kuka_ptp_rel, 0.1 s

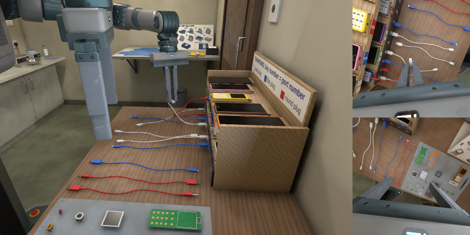R joints -37 124 32 126 -73 67 -127, 465 -355 253, 0 0 -100, 0 -100 0, 128. L joints 82 21 -88 90 84 -80 -10, 642 14 124, 3 -16 -99, -98 -20 0, 11. Torso joints 755. Camera 524 -717 416, 16 88 -45, 98 -18 0

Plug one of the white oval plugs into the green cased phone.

L: PTP_REL {A1 -0.12, A2 -0.40, A3 0.04, A4 -0.69, A5 -0.88, A6 0.08, A7 3.68}
L: GRIP(0.0)
